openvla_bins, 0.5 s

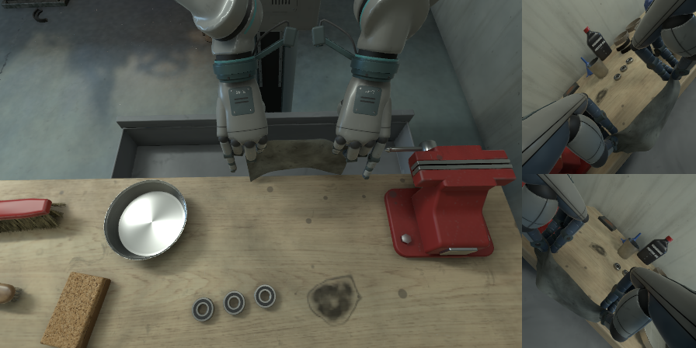R -9 -45 519, 4 43 90, 13 89 -43, 0, tips 14 35 119, 21 48 119, 5 51 120, -12 48 120, -28 86 105. L 139 -42 510, 4 44 90, 21 -88 43, 0, tips 14 -35 120, 21 -48 119, 2 -49 121, -12 -48 120, -28 -97 101. Camera 1438, -4 -43 -90

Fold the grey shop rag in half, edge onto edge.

129 125 173 126 126 125 0 128 128 128 128 128 128 128 128 128 128 128 128 128 126 129 129 124 174 127 126 125 0 128 128 128 128 128 128 128 128 128 128 128 128 128 130 129
